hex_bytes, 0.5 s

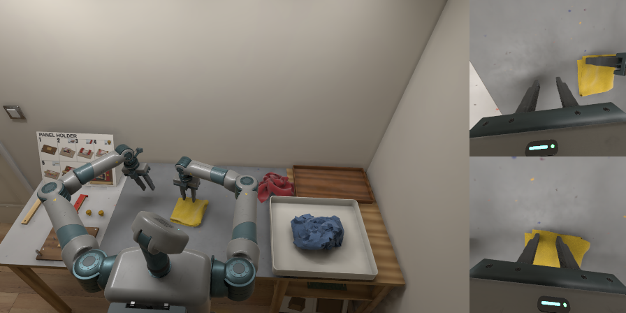R -227 1328 1017, 0 100 0, 97 0 -26, 44. L -438 1257 1032, 26 97 -1, 95 -26 -18, 44. Base. Camera 1349, 1 70 71, 100 -2 0

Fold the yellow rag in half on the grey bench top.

803802843800800800A82800800800800800800A7B800800800
